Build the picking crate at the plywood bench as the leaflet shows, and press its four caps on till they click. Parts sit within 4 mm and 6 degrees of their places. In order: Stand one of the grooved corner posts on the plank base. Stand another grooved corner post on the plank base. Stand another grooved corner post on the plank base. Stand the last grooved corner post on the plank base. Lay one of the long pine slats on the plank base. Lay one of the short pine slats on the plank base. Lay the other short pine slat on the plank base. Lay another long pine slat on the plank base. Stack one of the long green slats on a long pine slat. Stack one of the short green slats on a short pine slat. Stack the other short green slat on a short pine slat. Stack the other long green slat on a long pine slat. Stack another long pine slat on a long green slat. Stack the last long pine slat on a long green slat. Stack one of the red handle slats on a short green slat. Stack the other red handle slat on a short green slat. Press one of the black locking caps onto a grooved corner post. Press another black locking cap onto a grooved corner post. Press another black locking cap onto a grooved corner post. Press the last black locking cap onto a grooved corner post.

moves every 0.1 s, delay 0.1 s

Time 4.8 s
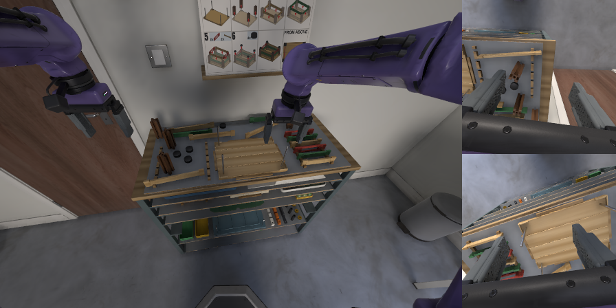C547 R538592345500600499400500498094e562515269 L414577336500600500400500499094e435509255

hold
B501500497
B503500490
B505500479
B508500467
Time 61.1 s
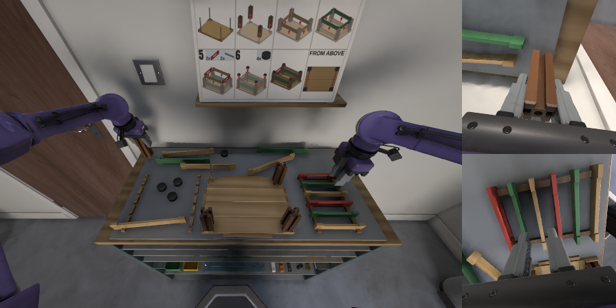C547 R586620328501600500499500400026e620545253 L406621375502597526400500507035e393547281

L528459481e500475484
L534459477e502474483
L541462473499499500500e506473482
L546465471
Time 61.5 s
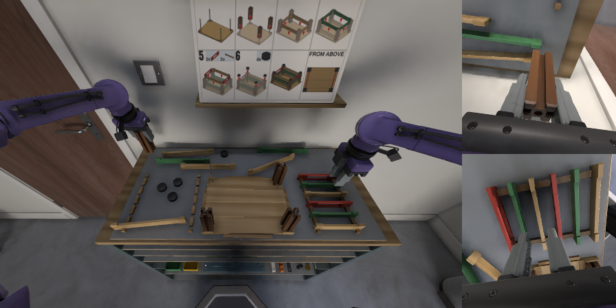C547 R586620328501600500499500400026e620545254 L417608369502596526400500506035e394538275

L549469470
L551472470
L552476471499499500500
L552479472e518478490
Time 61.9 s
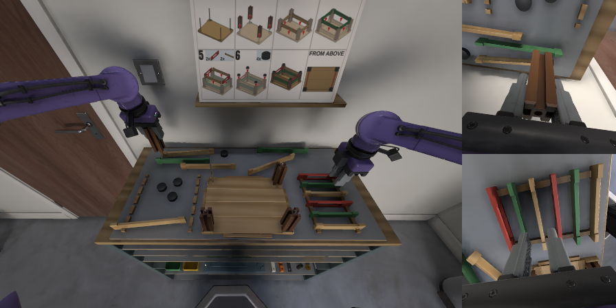C547 R586620328501600500499500400026e620545254 L433598359501597526400500506035e399529270

L553484474e520481493
L554488476500499500500e522483496
L555494480e527485500
L555497484500499500500e531487504
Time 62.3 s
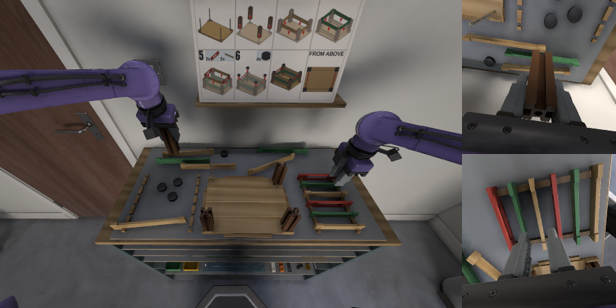C547 R586620328501600500499500400026e620545254 L451594351501597526400499504035e406523268

L554501486500499500500e533490506
L551503488500499500500e532492507
L545505490500499500500
L539506491500499500500
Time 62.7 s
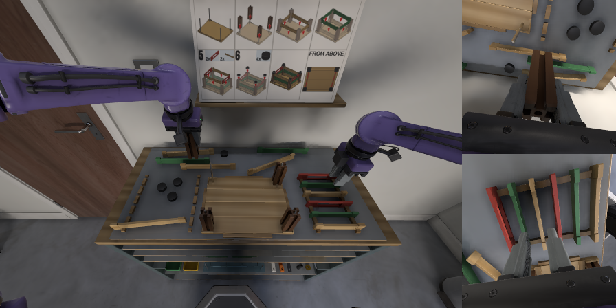C547 R586620328501600500499500400026e619545253 L469594347500597526400499503035e417520270

L531508493
L524509494
L515510496
L507509498
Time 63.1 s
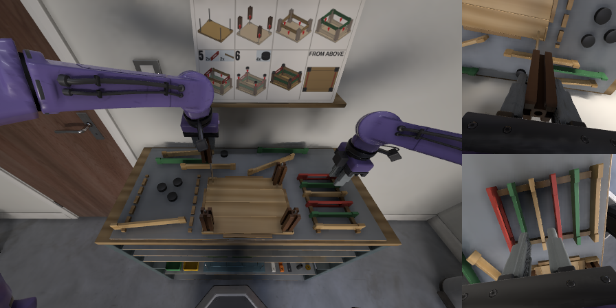C547 R586620328501600500499500400026e619545254 L478597345499597526400499502035e424519272

hold
hold
hold
L500500500
hold
